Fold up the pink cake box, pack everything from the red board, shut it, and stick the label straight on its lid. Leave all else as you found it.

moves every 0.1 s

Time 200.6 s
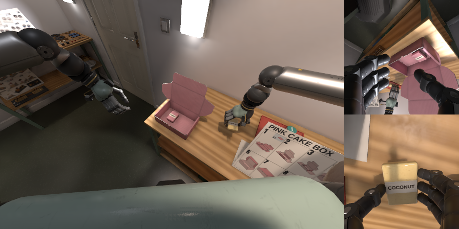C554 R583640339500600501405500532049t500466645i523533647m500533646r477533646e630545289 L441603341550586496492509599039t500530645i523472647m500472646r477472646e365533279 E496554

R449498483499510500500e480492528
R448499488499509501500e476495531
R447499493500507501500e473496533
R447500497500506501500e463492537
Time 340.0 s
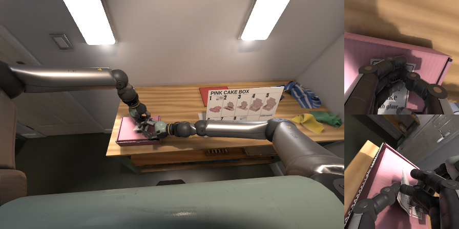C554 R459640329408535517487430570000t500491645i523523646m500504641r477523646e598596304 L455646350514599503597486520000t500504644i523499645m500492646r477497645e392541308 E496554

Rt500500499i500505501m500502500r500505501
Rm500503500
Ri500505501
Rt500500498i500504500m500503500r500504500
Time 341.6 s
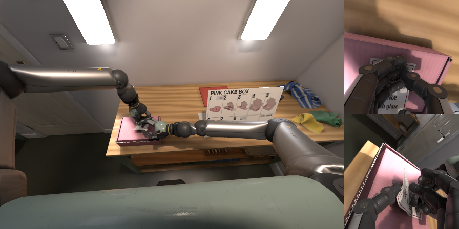C554 R459640329408535517487430570011t500491645i523539647m500519644r477540647e598596304 L455646350514599503597486520000t500505644i523499645m500492646r477498644e392541308 E496554

Rt500498499m500504501
Rm500504500
Rm500504500
Rt500501501m500504500
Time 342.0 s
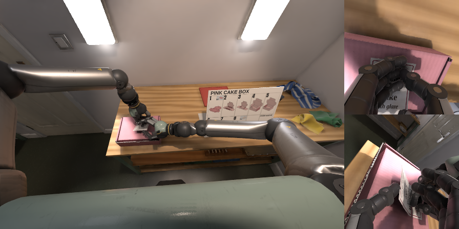C554 R459640329408535517487430570017t500489644i523541646m500524644r477541646e598596304 L455646350514599503597486520000t500505644i523499645m500492646r477498644e392541308 E496554

R500500495t500504500m500504500
R501500487m500504500
R502499480t500504500m500504500
R504498475m500504500
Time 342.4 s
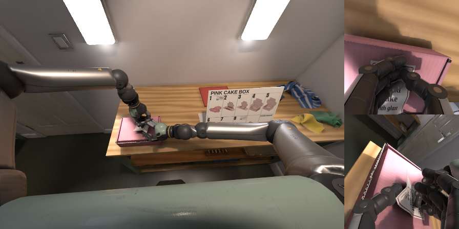C554 R459640325408535517487430570018t500492644i523541646m500529644r477541646e599597302 L455646349514599503597486519000t500505644i523499645m500492646r477498644e392541307 E496554

R512495476t500500501m500506501
R525489480t500498500m500506501
R535483482m500506501e534480485
R540480484t500498500m500505501
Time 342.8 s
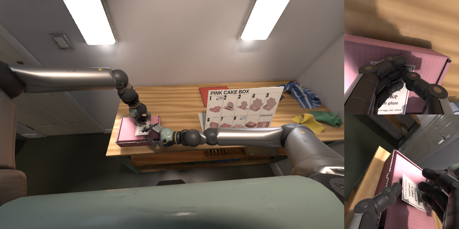C554 R469636316408535518487430570025t500492645i523541646m500535645r477541646e609593296 L455646350514599503597485519000t500505644i523499645m500492646r477498644e392541308 E496554

R540479485m500504500
R539480485m500503500
R529485488m500503501
R513493494
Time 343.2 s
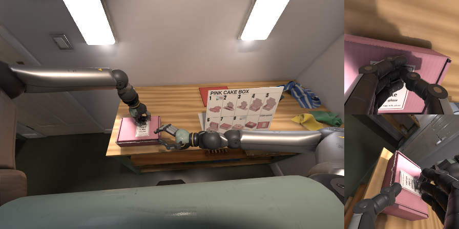C554 R485628310408535518487430570030t500491645i523541646m500539646r477541646e624583286 L455646350514599503597486520000t500505644i523499645m500492646r477498644e391542308 E496554

hold
R499500500
hold
L498499498
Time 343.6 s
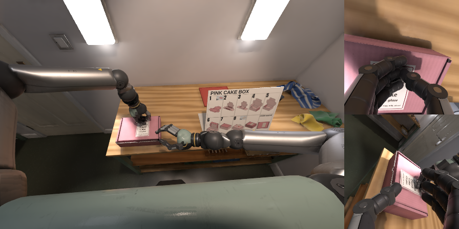C554 R485628310408535517487430570032t500491645i523541646m500541646r477541646e625582286 L455646350514599503597486519000t500505644i523499645m500492646r477498644e392541308 E496554

L495490497
L489487494
L481492489
L481502488
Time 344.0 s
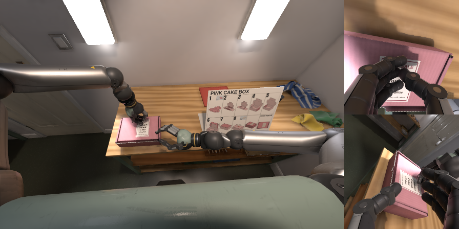C554 R485628310408535517487430570032t500491645i523541646m500541646r477541646e624582285 L451643347514599503597486520000t500504644i523499645m500491647r477498644e387539304 E496554

L488510493
L496508493
L500495489
L502488478
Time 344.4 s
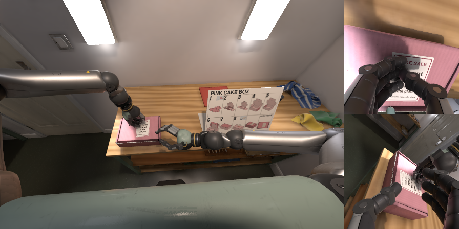C554 R485628310408535517487430570032t500491645i523541646m500541646r477541646e625582285 L448645343514599503597486520000t500504644i523499645m500491647r477498644e384540301 E496554

L502491465e490494490
L501502466
L501513479
L503510492
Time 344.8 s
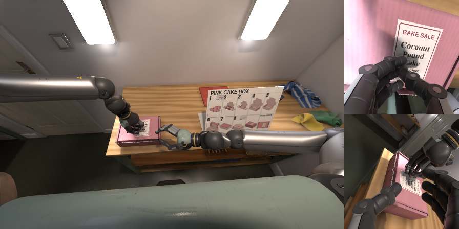C554 R485627310408535517487430570032t500491645i523541646m500541646r477541646e625582286 L449645332514599503597486520000t500504644i523499645m500491647r477498644e380540299 E496554

L509495498
L518487500
L529492500
L528503500
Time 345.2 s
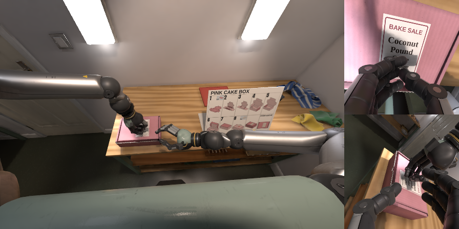C554 R485627310408535517487430570032t500491645i523541646m500541646r477541646e625582285 L456642332514599503597486520000t500504644i523499645m500491647r477498644e385539302 E496554

L517513499
L506508503
L500493509
L498486520
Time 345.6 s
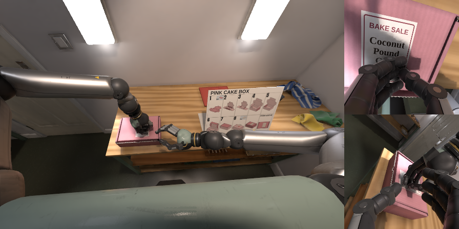C554 R485627310408535517487430570032t500491645i523541646m500541646r477541646e625582285 L460644334514599503597486520000t500504644i523499645m500491647r477498644e389541306 E496554

L498492531
L498502531e515498509
L499512519e512504508
L500512509
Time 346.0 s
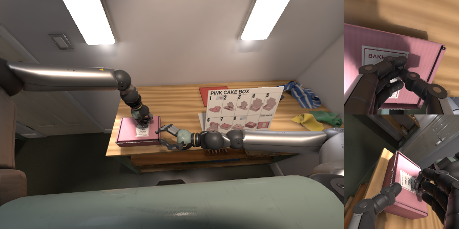C554 R485628310408535517487430570032t500491645i523541646m500541646r477541646e624582285 L460645345514599503597486520000t500504644i523499645m500491647r477498644e393540308 E496554

L500507501
L499503499
hold
hold
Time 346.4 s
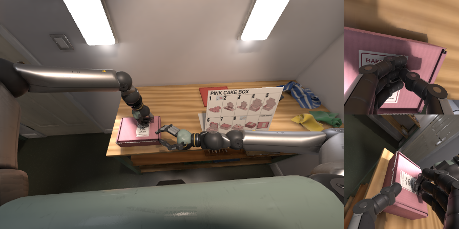C554 R485628310408535517487430570032t500491645i523541646m500541646r477541646e625583286 L460646346514599503597486519000t500504644i523499645m500492647r477498644e394541309 E496554

Rt500480500i500487500m500487500r500487500 L494490497t500498498i500496501m500502499r500496501
Rt500476500i500490500m500491500r500490500 L488477494500500498500t500517503i500479504m500486502r500480504
Rt500476500i500496500m500496500r500496500 L480470490501500496500t500536503i500461503m500469501r500463503
Rt500481500i500505500m500505500r500505500 L472469485501500495500t500540501i500459500m500464499r500460500
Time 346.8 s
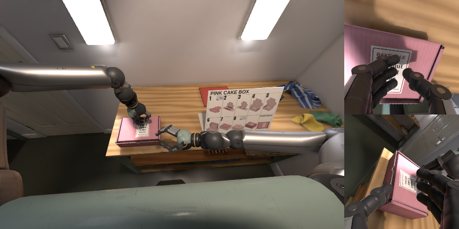C554 R485628309408535517487430570043t500472645i523532646m500532647r477532646e624582285 L455639344516599504597483519019t500517646i523481648m500479648r477481648e386537303 E496554

Rt500485500i500509500m500509500r500509500 L468470482501500495500t500533499r500472499
Rt500486500i500511500m500511500r500511500 L467470483501500494500m500486498
Rt500488499i500511500m500511500r500511500 L468470483501500494500
L468469483501500495500
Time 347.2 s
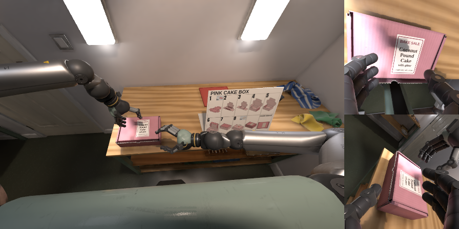C554 R486628310408535517487430570070t500456645i523544647m500544647r477544647e625583285 L441626337525597506595474519076t500547645i523453647m500453647r477453647e370534286 E496554

Rr500504500 L469470484501500495500
L471471485500500495500
Rt500499500 L475475486500501495500
L481480488500501497500
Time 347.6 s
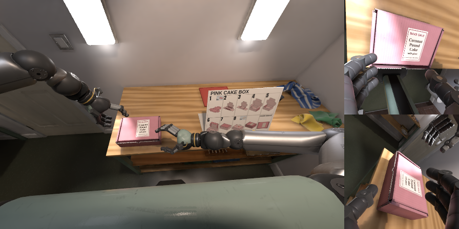C554 R486628310408535517487430570078t500451645i523547647m500547647r477547647e625583286 L429613331532594507593467518078t500549645i523453646m500453647r477453647e360535269 E496554

L490489493500500499500
hold
hold
hold
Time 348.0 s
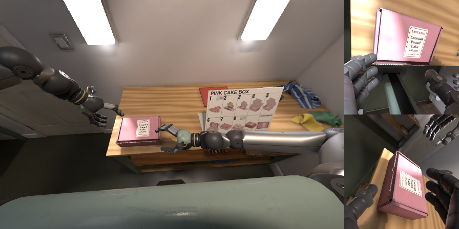C554 R486628310408535517487430570079t500451645i523547647m500547647r477547647e625583286 L426611329533594507592466518079t500549645i523453646m500453647r477453647e358535265 E496554

L500499499
hold
R500499498
R501499498 L499499499
